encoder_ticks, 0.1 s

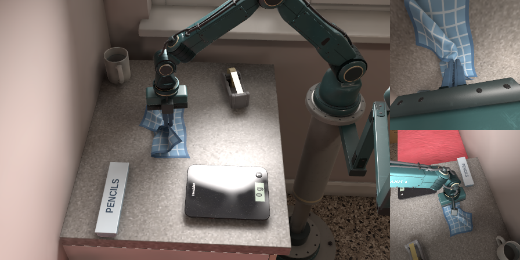R joints -13 40 91 0 49 95, 498 119 922, 0 0 -100, -99 -14 0, 2. Camera 371 1035 1909, 4 -67 -74, -100 -5 0
1897,2499,3086,2045,2606,3133,2

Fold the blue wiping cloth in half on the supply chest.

1897,2500,3086,2045,2606,3133,0
